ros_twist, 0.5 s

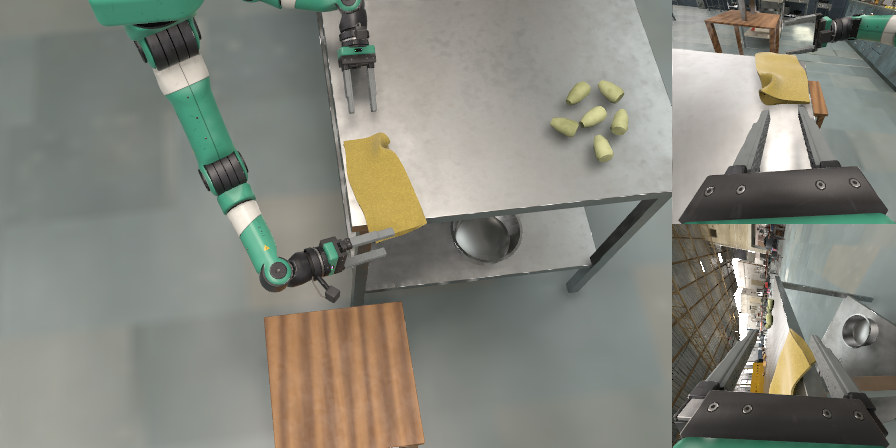R 374 -494 862, 96 24 -17, -15 -10 -98, 78. L 375 -152 859, 1 -92 -40, -98 -8 16, 41. Base. Camera 196 -1057 2316, 5 39 -92, 99 -12 1

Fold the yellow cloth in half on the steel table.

right_twist: {linear: {x: 0.001, y: -0.004, z: -0.006}, angular: {x: 0.08, y: 0.01, z: 0.00}}
right_gripper: {position: 0.078}
left_twist: {linear: {x: -0.001, y: -0.005, z: -0.002}, angular: {x: -0.01, y: 0.00, z: -0.02}}
left_gripper: {position: 0.041}
cmd_vel: {linear: {x: 0.000, y: 0.000}, angular: {z: 0.000}}
